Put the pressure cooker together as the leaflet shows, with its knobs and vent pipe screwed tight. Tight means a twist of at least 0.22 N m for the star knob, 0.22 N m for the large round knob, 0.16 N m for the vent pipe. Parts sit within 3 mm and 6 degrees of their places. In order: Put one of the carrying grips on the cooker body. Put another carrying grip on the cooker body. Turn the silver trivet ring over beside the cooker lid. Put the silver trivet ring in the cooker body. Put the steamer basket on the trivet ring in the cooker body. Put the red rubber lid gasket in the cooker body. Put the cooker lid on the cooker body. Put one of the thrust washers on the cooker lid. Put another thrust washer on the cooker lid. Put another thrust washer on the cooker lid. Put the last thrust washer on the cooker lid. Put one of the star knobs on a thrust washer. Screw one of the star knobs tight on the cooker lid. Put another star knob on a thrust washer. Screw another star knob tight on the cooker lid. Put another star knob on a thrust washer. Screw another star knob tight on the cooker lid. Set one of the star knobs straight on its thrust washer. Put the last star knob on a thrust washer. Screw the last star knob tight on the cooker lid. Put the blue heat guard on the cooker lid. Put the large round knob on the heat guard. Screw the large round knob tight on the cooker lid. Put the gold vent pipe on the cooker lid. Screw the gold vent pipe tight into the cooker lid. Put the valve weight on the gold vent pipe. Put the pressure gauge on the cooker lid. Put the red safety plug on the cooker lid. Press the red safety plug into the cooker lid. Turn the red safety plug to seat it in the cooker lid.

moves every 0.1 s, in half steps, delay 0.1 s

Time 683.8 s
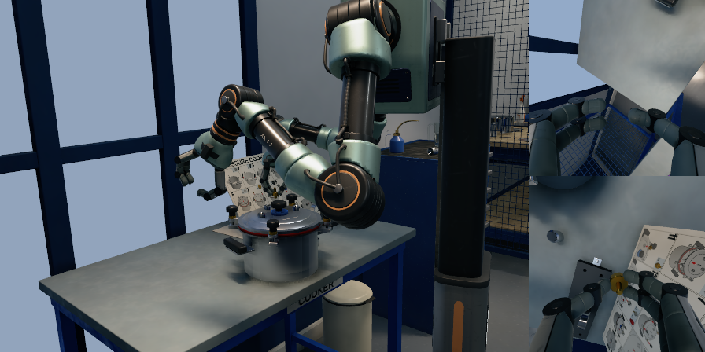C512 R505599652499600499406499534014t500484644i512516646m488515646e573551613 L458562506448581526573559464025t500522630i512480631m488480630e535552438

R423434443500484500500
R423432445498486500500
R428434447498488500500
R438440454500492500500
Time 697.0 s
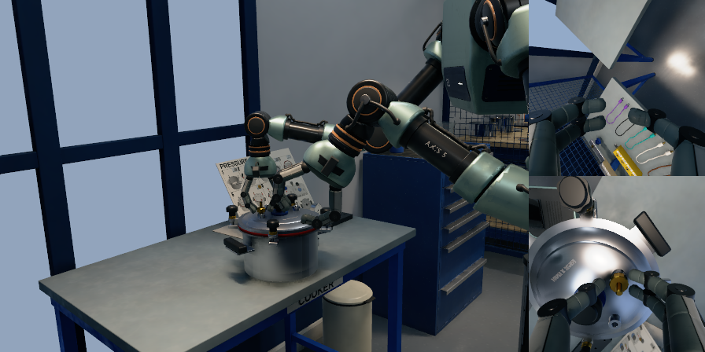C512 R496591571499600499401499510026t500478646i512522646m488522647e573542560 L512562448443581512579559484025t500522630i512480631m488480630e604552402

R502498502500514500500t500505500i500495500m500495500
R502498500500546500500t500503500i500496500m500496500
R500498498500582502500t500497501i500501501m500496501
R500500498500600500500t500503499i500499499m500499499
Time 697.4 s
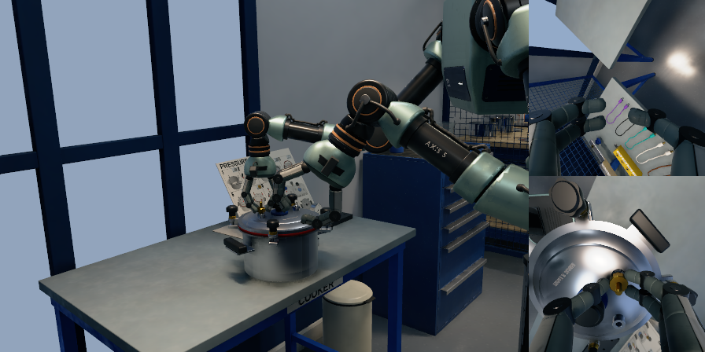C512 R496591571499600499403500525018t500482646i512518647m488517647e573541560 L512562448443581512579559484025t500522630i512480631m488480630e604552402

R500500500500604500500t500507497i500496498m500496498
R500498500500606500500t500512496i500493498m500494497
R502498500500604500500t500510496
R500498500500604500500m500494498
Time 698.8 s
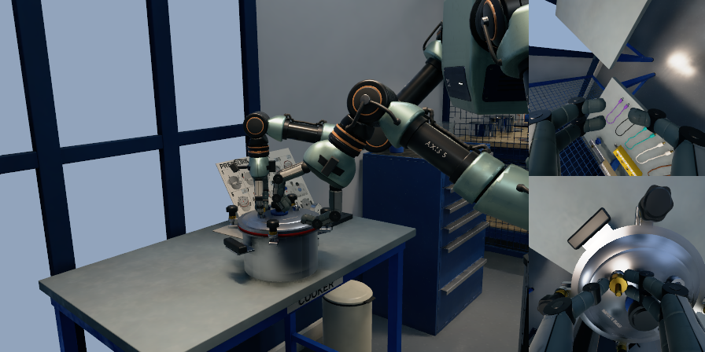C512 R495591570499600501505500600018t500482646i512517646m488518646e573541560 L512562448443581512579559484025t500522630i512480631m488480630e604552403

R504498500500394500500t500497500
R506498501500390500500
R506498501500392500500t500498500
R506498503500390500500i500501500m500501500
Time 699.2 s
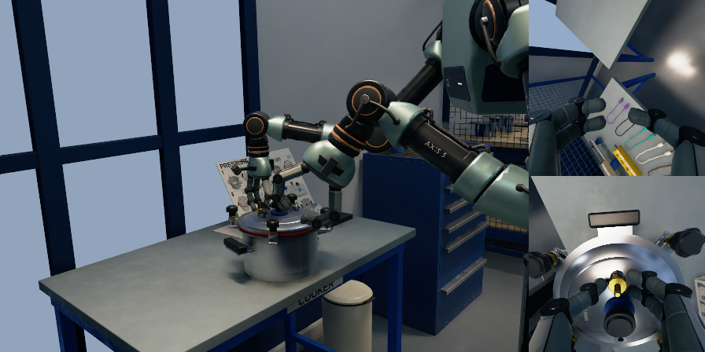C512 R495591570499600500440499580025t500478646i512521646m488521646e573541559 L512562448443581512579559484025t500522630i512480631m488480630e604552403

R504498502500388500500i500501500
R504498502500398500500t500499500
R502498502500434500500i500501500
R502498502500474500500
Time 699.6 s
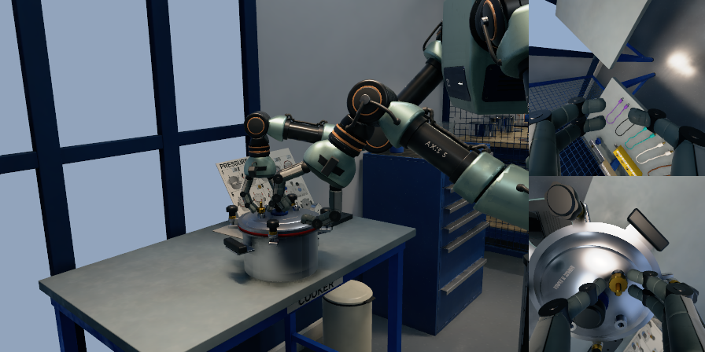C512 R496591571499600499401499515027t500477646i512521646m488522647e573541560 L512562448443581512579559484025t500522630i512480631m488480630e604552402

hold
hold
Rt500505500i500496500m500496500
R504498500500502500500t500506500i500490500m500490500
R502498502500506500500t500506500m500495500
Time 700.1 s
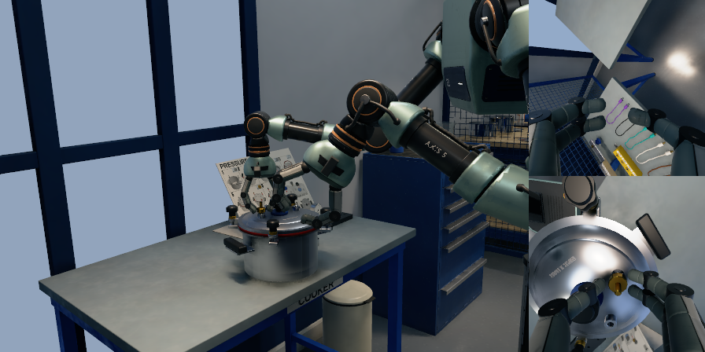C512 R495591571499600499400499503027t500478646i512521646m488521647e573541560 L512562448443581512579559484025t500522630i512480631m488480630e604552402

R502498502500514500500t500506500i500495500m500495500
R504500500500548500500t500504498i500499499m500498499
R504500500500586502500t500507497i500497498m500496498
R502500500500604502500t500510495i500493497m500493497
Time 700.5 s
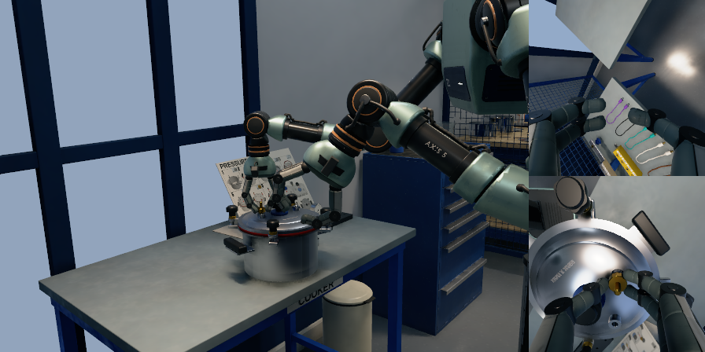C512 R495591571499600499402500519017t500482646i512517647m488516647e573541560 L512562448443581512579559484025t500522630i512480631m488480630e604552402

R502500500500608500500t500510496i500492497
R500498500500610500500
R500498500500610500500
R500498500500610500500
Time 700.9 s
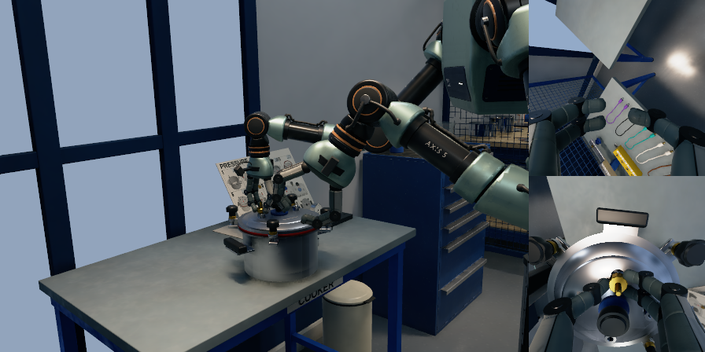C512 R496592570499600500443499582016t500483645i512516646m488515646e573541559 L512562448443581512579559484025t500522630i512480631m488480630e604552402

R500498500500600500500
R500498502500564500500
R502498502500526502500t500508497i500494498m500495498
Rt500507498m500495499
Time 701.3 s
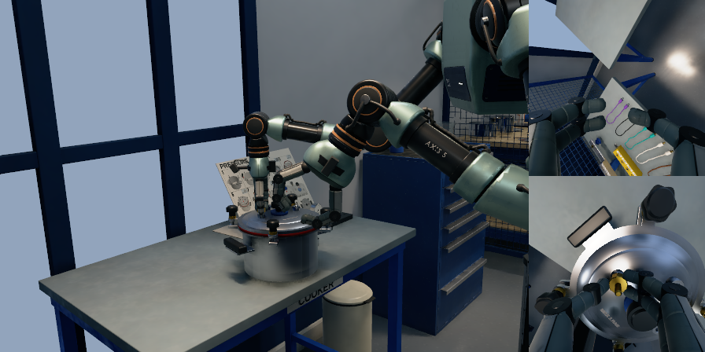C512 R495592570499600501506499600016t500483645i512516646m488515646e573541560 L512562448443581512579559484025t500522630i512480631m488480630e604552403

Rt500508497
Rt500505498i500496499m500497499
R500498502500498500500t500502500i500499500m500499500
R500498502500488500500t500499500i500501500m500501500
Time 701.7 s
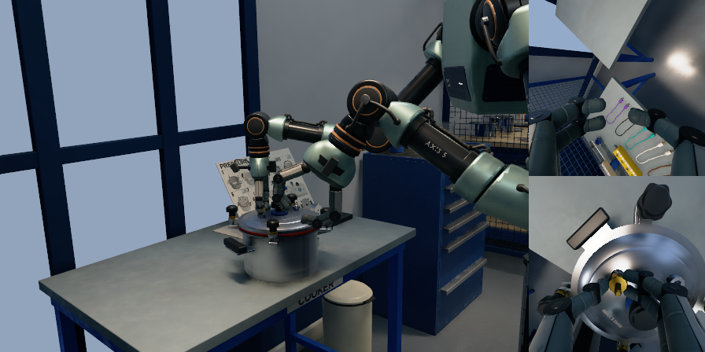C512 R495592570499600501508499600017t500482645i512516646m488515646e573541559 L512562448443581512579559484025t500522630i512480631m488480630e604552403

R502498500500452500500t500498500i500502500m500502500
R504498500500414500500t500497500i500503500m500504500
R504500500500394500500t500497500i500504500m500504500
R506498501500388500500
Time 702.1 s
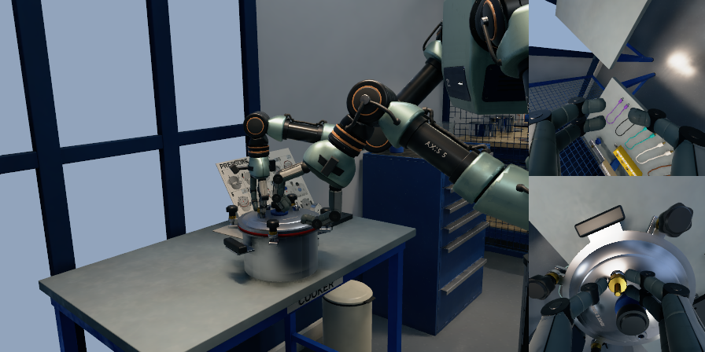C512 R495591570499600501467499594022t500479646i512519646m488518647e573541559 L512562448443581512579559484025t500522630i512480631m488480630e604552403

R506498501500388500500m500502500
R506498503500388500500m500502500
R504498502500390500500i500501500
R502498502500398500500
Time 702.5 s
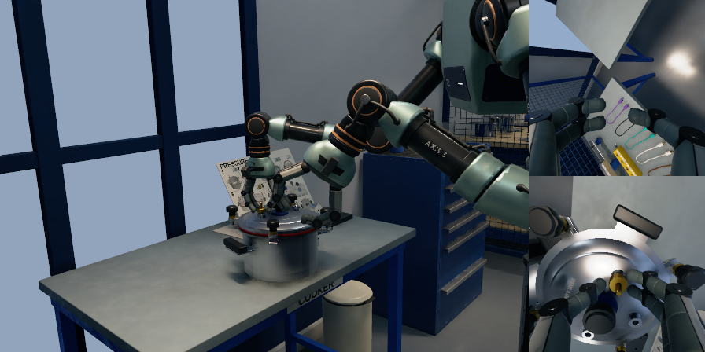C512 R496592571499600499409499542027t500477646i512521646m488521647e573542559 L512562448443581512579559484025t500522630i512480631m488480630e604552402

R502498502500434500500t500499500
R502498502500476500500
hold
hold
